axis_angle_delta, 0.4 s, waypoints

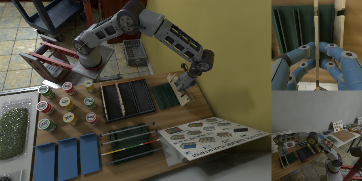R 1001 -52 918, 0 0 -100, 77 64 0, 0, tips 19 -7 146, 18 8 146, -18 8 146, -18 -7 146. Base. Camera 791 -529 1561, -6 47 -88, 93 34 12

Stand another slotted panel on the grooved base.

position: -13.6 -7.2 -0.2; rotation: 0.54 0.45 -0.71 2.3; thumb: 0.0 2.6 -1.6; index: 0.0 -3.8 -2.7; middle: 0.0 -3.5 -2.4; ring: 0.0 3.6 -2.5
base: 0.0 0.0 0.0
